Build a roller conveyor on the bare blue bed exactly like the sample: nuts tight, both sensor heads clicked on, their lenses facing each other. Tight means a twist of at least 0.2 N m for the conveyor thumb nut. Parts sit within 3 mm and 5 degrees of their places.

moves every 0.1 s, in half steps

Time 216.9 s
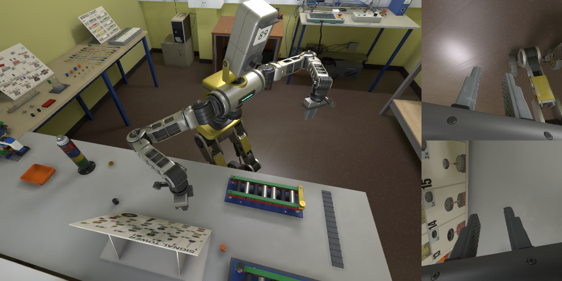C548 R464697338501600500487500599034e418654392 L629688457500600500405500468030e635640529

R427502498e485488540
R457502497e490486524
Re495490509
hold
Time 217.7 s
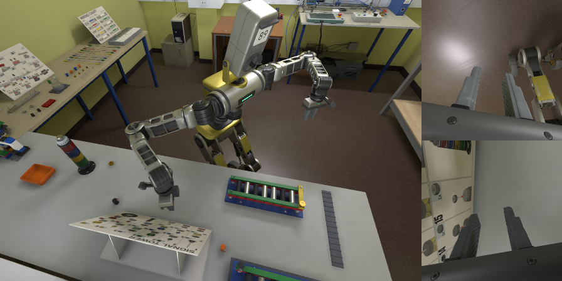C548 R453697338500600500488500599034e415652399 L629688457500600500405500469030e635640528

B493500469
R497500501 L498500499 B490500454
R497500501 B487501443
R497500501 B486501436
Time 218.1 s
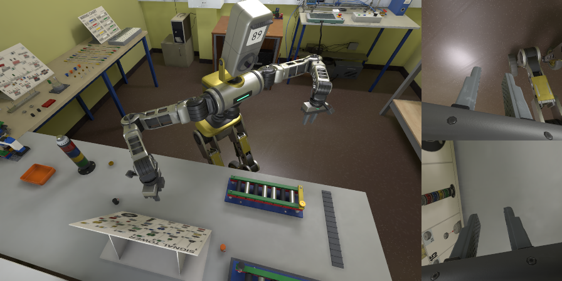C548 R434697351500600500501500600034e405652416 L624688446500600500402500481030e639640516

B486501433
R500500500500502500500 B486501434
B487501440
R500500500500500500500 L500500500 B489501450
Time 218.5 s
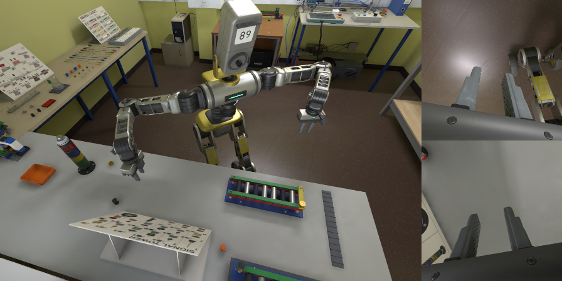C548 R409697376500600500522500598034e394652446 L614688430500600500400500502030e643640495

B492500463
R503500499 B495500479
L502500501
R502500497
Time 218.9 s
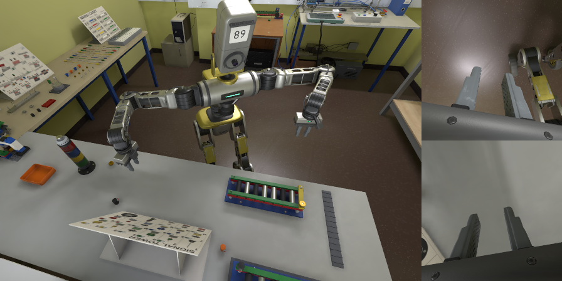C548 R401697386500600500529500596034e391652457 L609688425501600500400501509030e644640488

hold
hold
hold
hold
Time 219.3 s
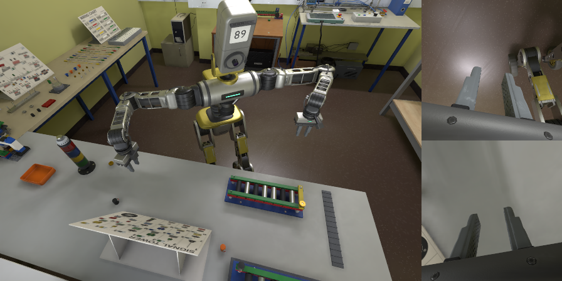C548 R401697385500600500528500596034e391652456 L610688425500600500400500509030e644640488

R480504509500484500500
R454510521500466500509
R426518537500446500500
R404524547500428500500e511508544
